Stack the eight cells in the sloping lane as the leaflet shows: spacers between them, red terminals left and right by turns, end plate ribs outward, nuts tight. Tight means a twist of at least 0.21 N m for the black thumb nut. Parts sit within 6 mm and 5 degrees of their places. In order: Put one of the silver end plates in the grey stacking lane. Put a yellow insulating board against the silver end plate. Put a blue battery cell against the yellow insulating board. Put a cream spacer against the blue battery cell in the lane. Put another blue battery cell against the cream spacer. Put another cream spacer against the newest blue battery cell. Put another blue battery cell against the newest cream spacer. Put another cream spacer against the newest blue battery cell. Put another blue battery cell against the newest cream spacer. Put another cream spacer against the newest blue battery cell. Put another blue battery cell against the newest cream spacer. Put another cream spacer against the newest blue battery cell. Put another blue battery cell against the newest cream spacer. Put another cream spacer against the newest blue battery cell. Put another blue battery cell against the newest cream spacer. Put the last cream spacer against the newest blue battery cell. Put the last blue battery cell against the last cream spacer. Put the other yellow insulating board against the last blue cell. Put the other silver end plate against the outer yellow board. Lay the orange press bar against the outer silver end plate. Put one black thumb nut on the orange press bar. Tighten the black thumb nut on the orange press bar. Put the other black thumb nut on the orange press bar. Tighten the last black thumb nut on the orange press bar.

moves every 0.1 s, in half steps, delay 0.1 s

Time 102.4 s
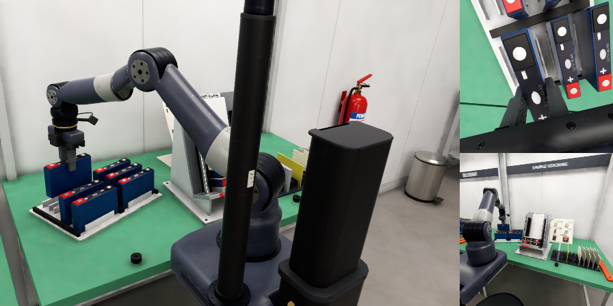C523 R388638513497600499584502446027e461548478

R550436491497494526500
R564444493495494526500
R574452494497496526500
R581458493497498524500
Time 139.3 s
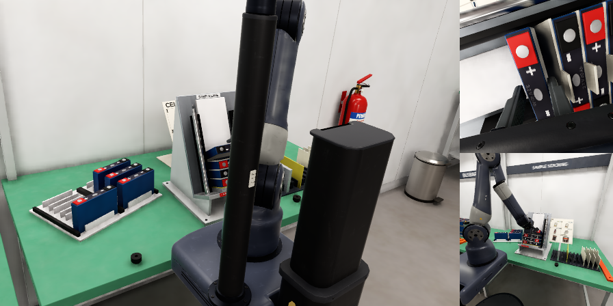C523 R513625545453558567533582453033e532515469

R523472469
R515482477
R505492489
R503496497
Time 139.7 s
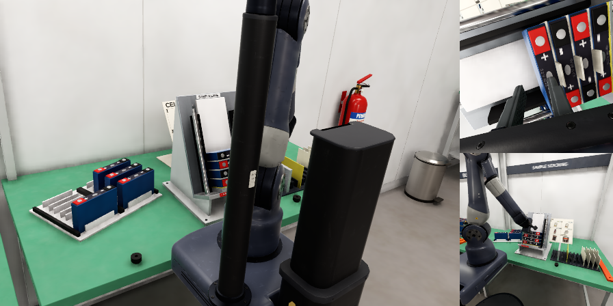C523 R518619539453557567533582453033e531513459

hold
hold
hold
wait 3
R499502502
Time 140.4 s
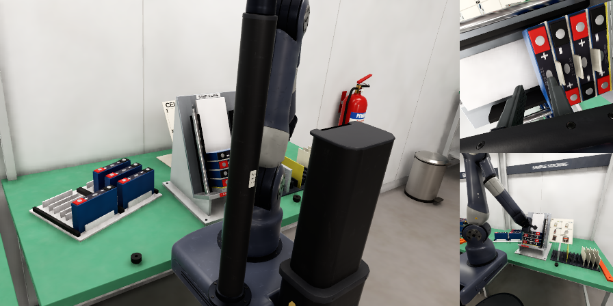C523 R518619538453558567533582453033e531513458

hold
R500500500
hold
hold
R506496502497502503500
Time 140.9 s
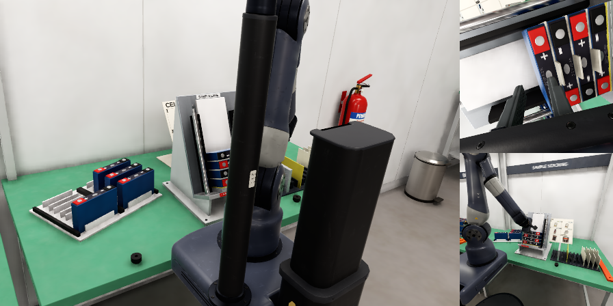C523 R518619538453558567533582453033e531513458

R513490504494508507500
R526486509489514511500
R538484519486520515497
R554486531483522518507
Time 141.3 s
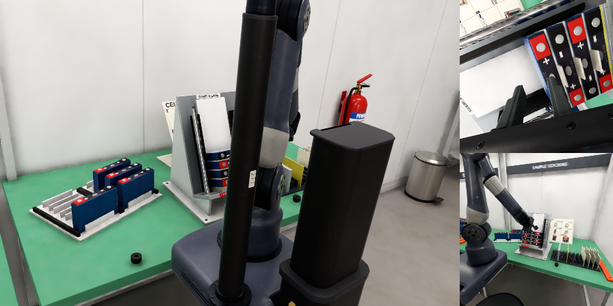C523 R522617540454559567524580446033e531513457

R562490540481522517497
R567496550481524517500
R570500555481524517495
R573506558479524515505
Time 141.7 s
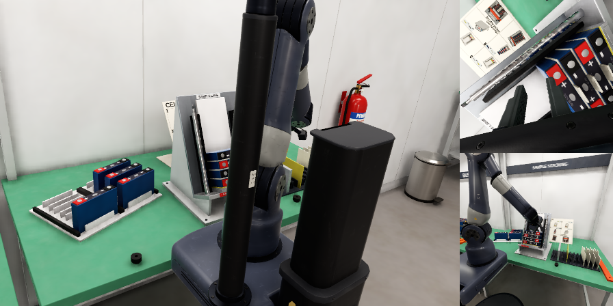C523 R536615549458562566503573432030e534514461

R573510560482522514490
R574514564482524514497
R572516563482524514495
R568514562484522514500
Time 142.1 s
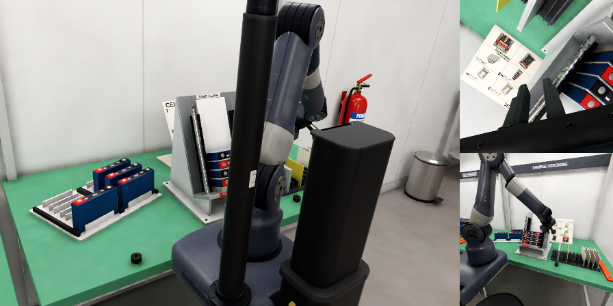C523 R552618563462568563483562423022e543518473

R568514562484522514500
R566516562484522514500
R565518564482522514500
R562520561484522512500
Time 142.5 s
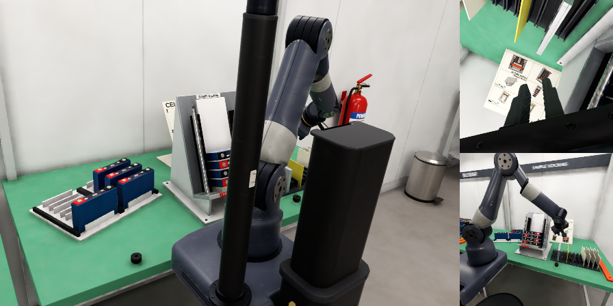C523 R566622576464572560464548420019e551525485

R564522561484522512503
R563524563484524514500
R563524563482524514496
R564526561482524514500
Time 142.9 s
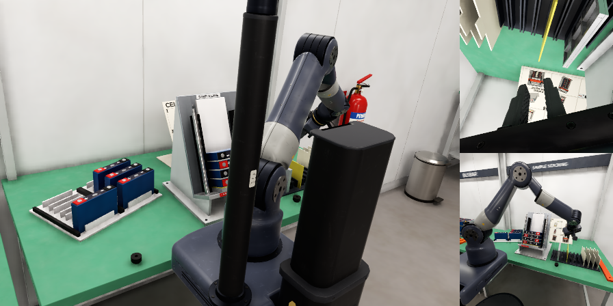C523 R580627590466576556447533422022e560535496

R561528556482526514500
R556530553482528514500
R547530548482526514500
R539532540482524514500
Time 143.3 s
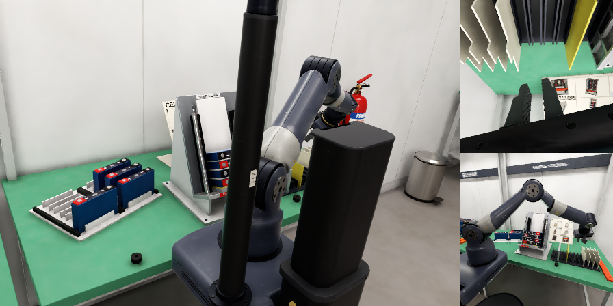C523 R593633603467580550430516430018e568551507

R533534532482524512500
R521536520487520509500
R511540511490512506500
R505540505495506503500
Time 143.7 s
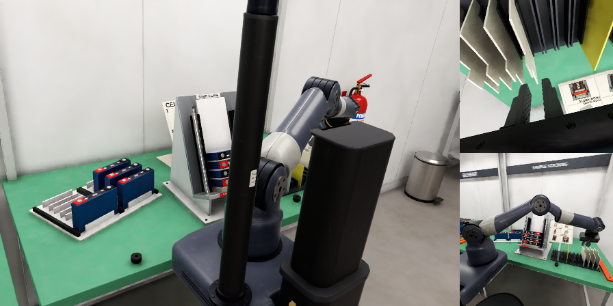C523 R599641609468583545419501441018e573566515

R501538502
R500530500
R498520499
R498510499
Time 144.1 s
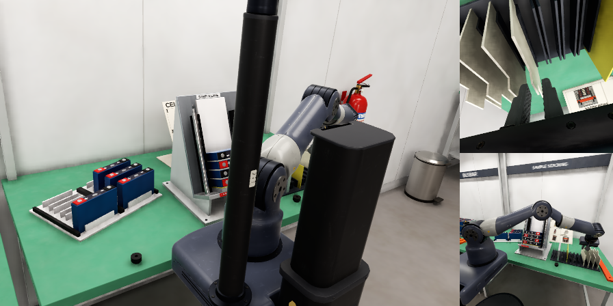C523 R600649610468584544419500442018e574572517

hold
hold
R501496498500500500482
hold
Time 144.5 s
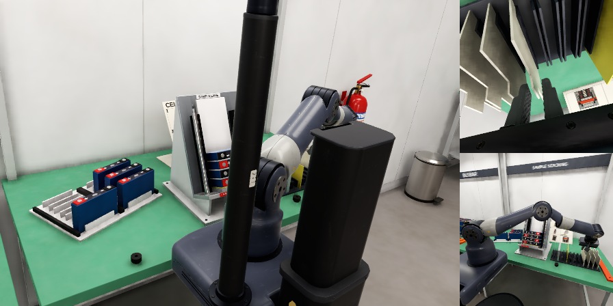C523 R600650610468584544419500442018e574573517

hold
hold
hold
hold
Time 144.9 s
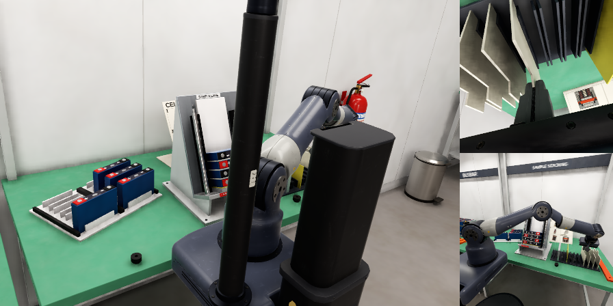C523 R600650610468584544419500442002e574573517

hold
hold
R495496496
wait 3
R497488497
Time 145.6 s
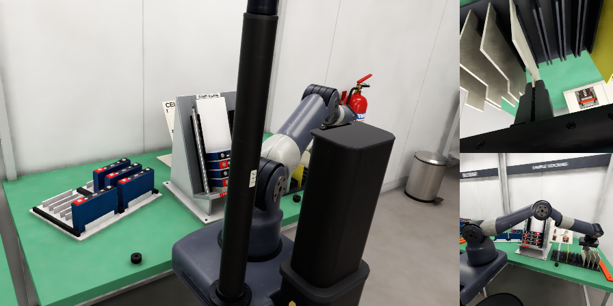C523 R599650610469584545418500442002e574572517

R497476497
R497458497
R499446498
R499436498
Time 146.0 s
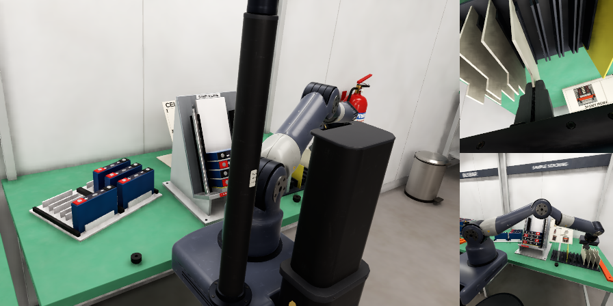C523 R599645610469584545418500442002e573570516

R499436498
R499434496502498499500
R496438493506494500500
R492446485513486499500
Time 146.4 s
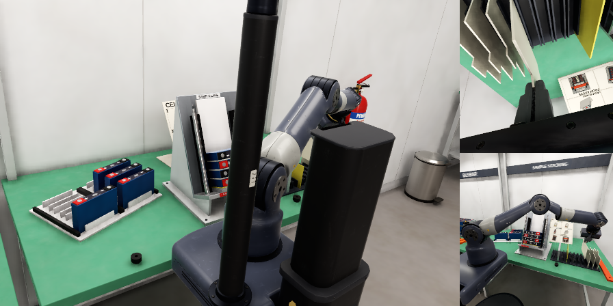C523 R599632609468584544419500441002e572565514

R487454478517478498500
R483458470521474498500
R479460463523472498500
R474462451523472498500
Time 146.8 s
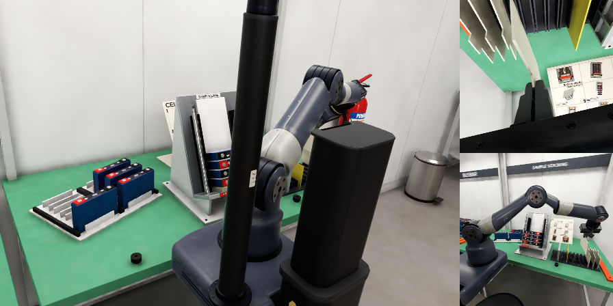C523 R597622605462578549428509431002e571556509

R470464442523470498500
R468466437523472498500
R466466437523470498500
R462466434524470496500
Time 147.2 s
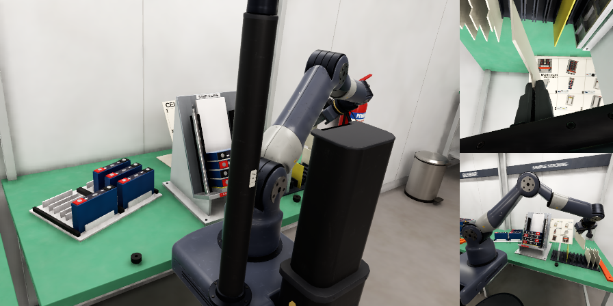C523 R591614594452570554444523420002e569544500

R460468433524470496500
R457468432523472498500
R455470431523472498500
R452472426526470497500
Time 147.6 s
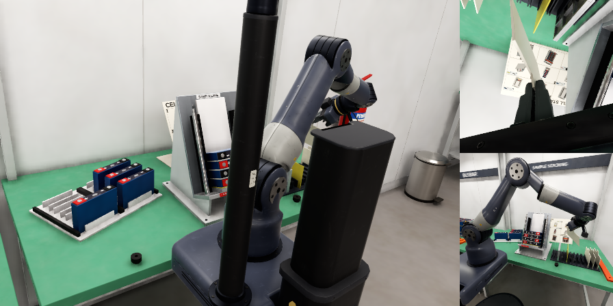C523 R583607580443561555462540416002e566535490

R452474425526470497500
R448478425523472498500
R444480426523472498500
R439484429526472497500
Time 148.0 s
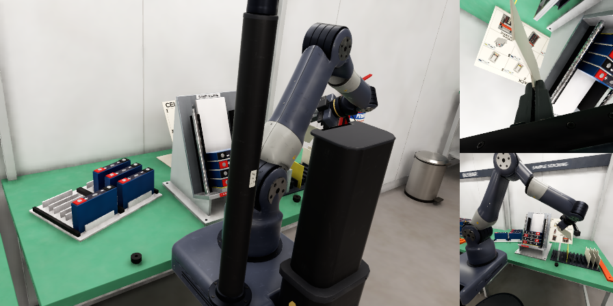C523 R572602564433552552481556419002e562527481

R438490433526472497500
R433498436526472497500
R429504441526472497500
R424510446526472497500
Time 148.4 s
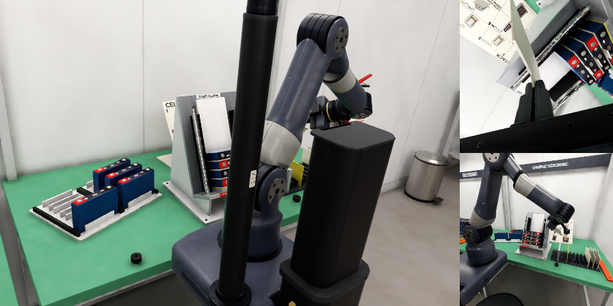C523 R559600549424544548498571430002e556522475

R420516451526472495500
R418522452526474495500
R417528454524474494500
R419532455522476494500
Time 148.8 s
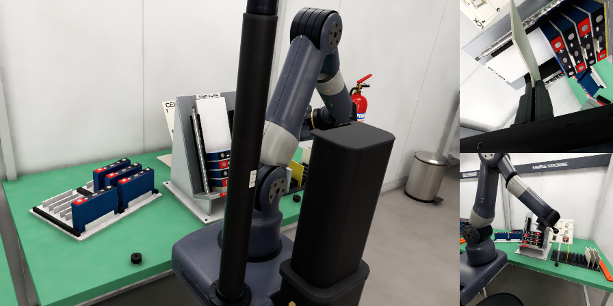C523 R542603538417538540512584447002e552520472

R422532458520478495500
R440526469514482495500
R462518481509488496500
R484508491
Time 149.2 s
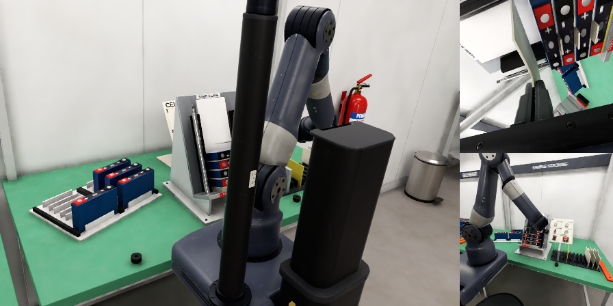C523 R526610529412536532523590462002e548519473

R495502496
hold
hold
hold
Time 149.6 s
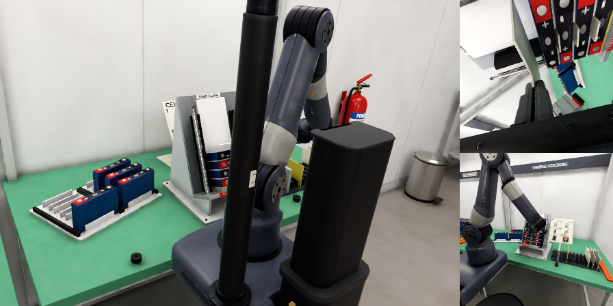C523 R524611528412536530525590464002e548519474

hold
R502500501
hold
hold
R500500500
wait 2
R496506505
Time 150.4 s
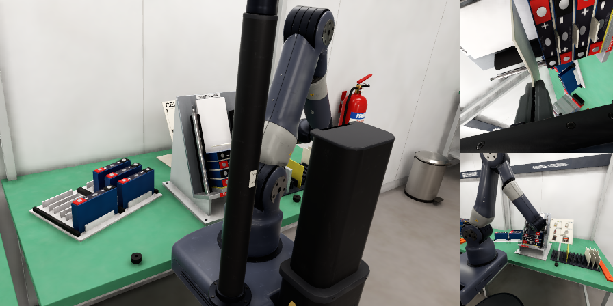C523 R524611528412536530524590464002e548519474

R492514512
R488520520
R487524523
R485526525
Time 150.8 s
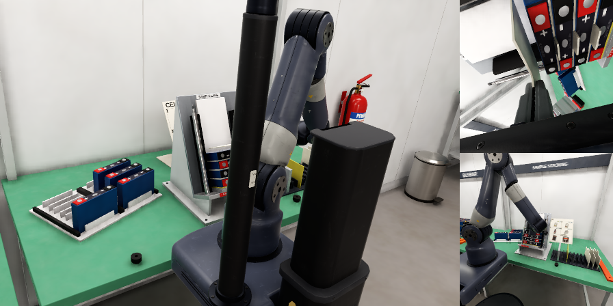C523 R523614532412536530524590464002e549521477

R485522525
R483518522
R484516520
R486516519
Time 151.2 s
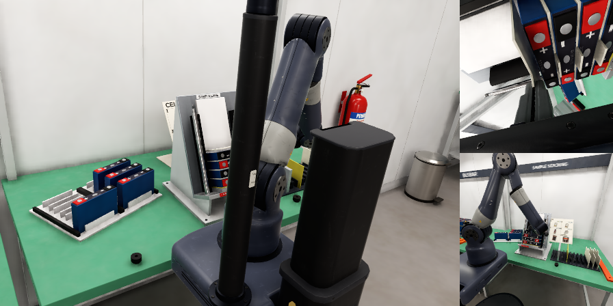C523 R519619537412536530524590464002e550524484

R489514518
R490510514
R493506509
hold
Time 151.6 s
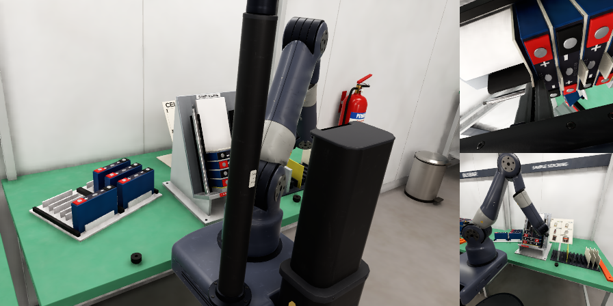C523 R517622540412536530525590464002e550526488

hold
R499500502500500500514
R499500502500500500508
hold
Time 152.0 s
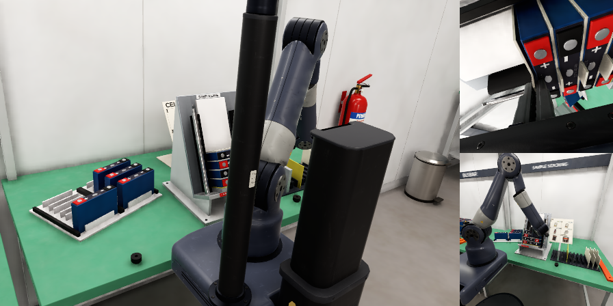C523 R517622541412536530525590465009e550526488

hold
R502496492
R508492486
R514488479
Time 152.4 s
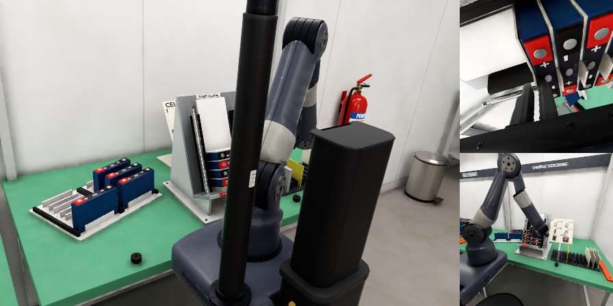C523 R517622540412536530525590465010e550526488

R518486472
R518486474
R514490481
R507494490
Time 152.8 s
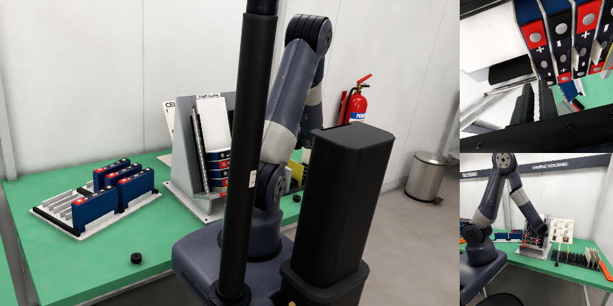C523 R521619535412536531524590465010e551524483

R501498496
hold
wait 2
R497490495497498495500
R491478489492496492500
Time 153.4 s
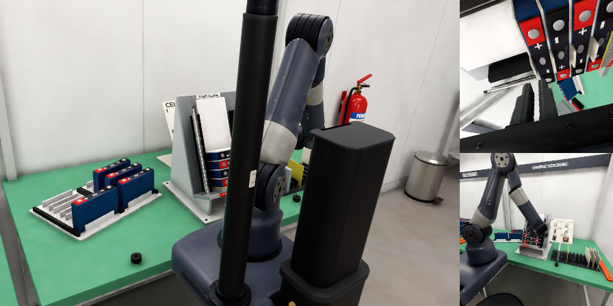C523 R521619534412536530524590465010e551523482

R473460484487494486500
R455446483484494483507
R435440486484494481500
R424444489486494482510
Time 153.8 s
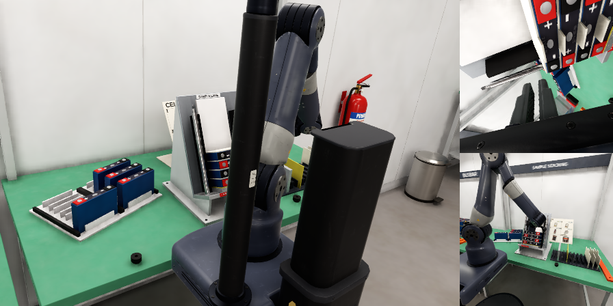C523 R516611531415547524534584458013e541517472

R418452496489492480500
R416458502489492480507
R413462507489494480500
R411468508491494479506
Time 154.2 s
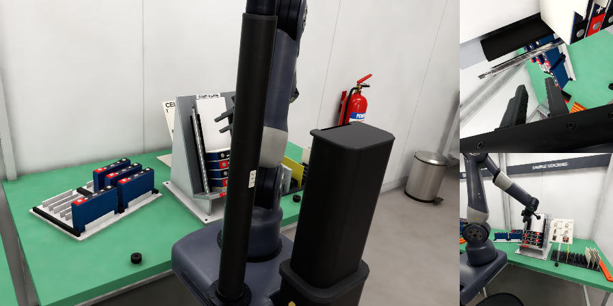C523 R499600530422561514549573453030e529513457

R411476508494496478500
R411486508494498476507
R411500508494500476500
R410512510497502474500
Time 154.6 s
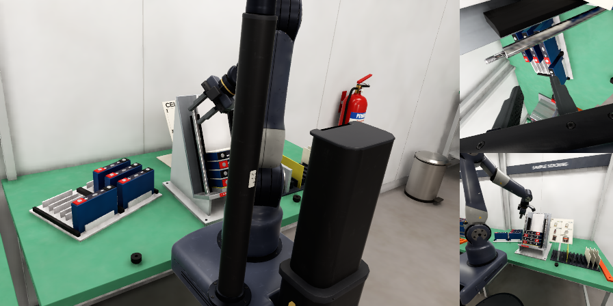C523 R479595531434575508562561450043e525512452

R412526511499502475500
R413536513501502475500
R417546514500502477500
R417550514500500477500
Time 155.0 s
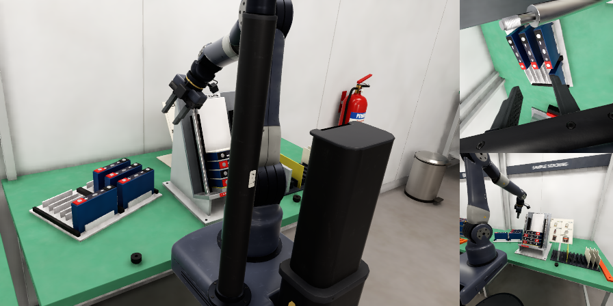C523 R460600534450586508572547449043e520513459

R422556514500500477500
R427558515500500479500
R429564518499500481500
R432566521497500481500
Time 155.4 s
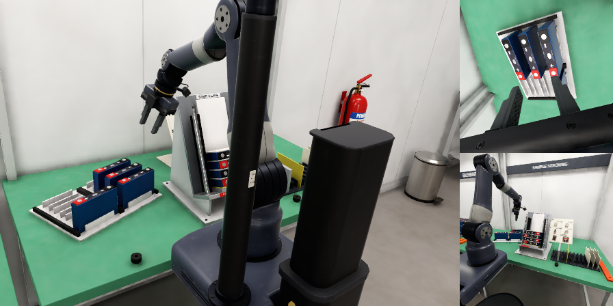C523 R443611537465593508579534448043e507518471

R435568524495500480500
R437570524495500480500
R439570525495500480500
R439570527495500480500
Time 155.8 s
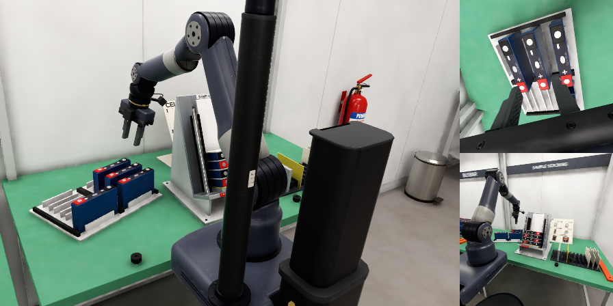C523 R428626542480598504583519448043e490529484

R441568527495502480500
R448558523497502482500
R460546516498500485500
R475528510498500491500
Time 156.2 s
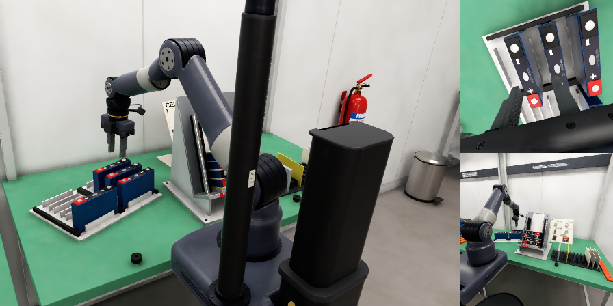C523 R415641547495600501584504446043e474547494

R489512503499500496500
R498502501
hold
hold
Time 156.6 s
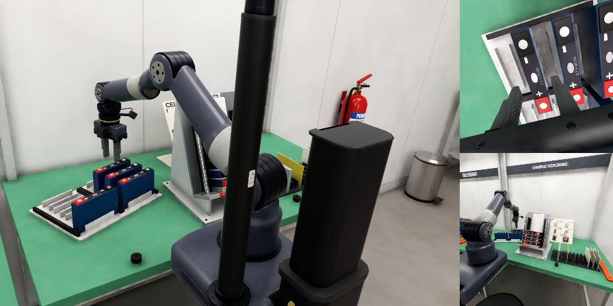C523 R411645548500600500584500446043e469554496

hold
hold
R504498499
hold
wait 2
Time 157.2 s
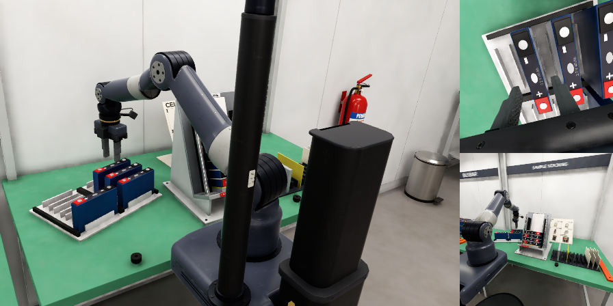C523 R411645549500600500584500446043e469553496

R502508501
R501518502500502500500
R501532502
R501540502
R503540503
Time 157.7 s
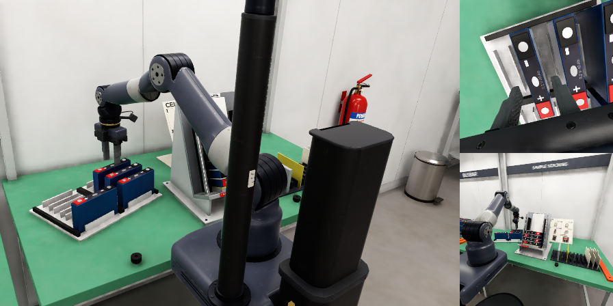C523 R411649549500600500584500446043e468555497

R503536503
R502526501
R502516501
R502506499
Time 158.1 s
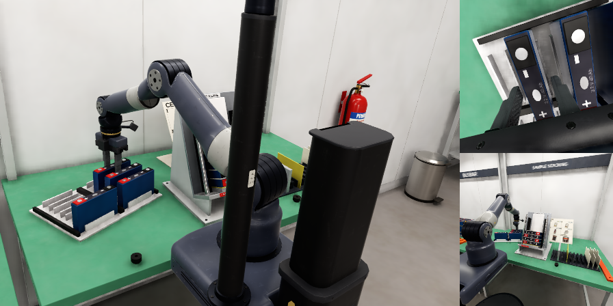C523 R411657550500600500584500446043e467559499

hold
hold
R502498501500500500460
R502498501500500500460
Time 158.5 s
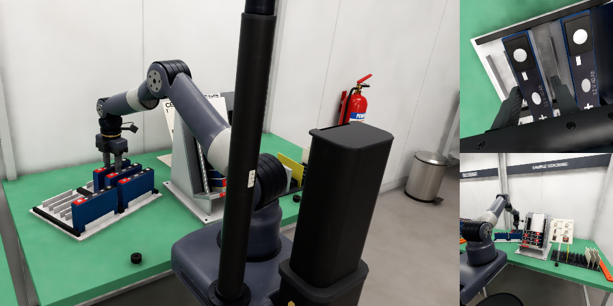C523 R411658550500600500584500446043e467560499

R502498501500500500460
R502498499500500500466
hold
hold
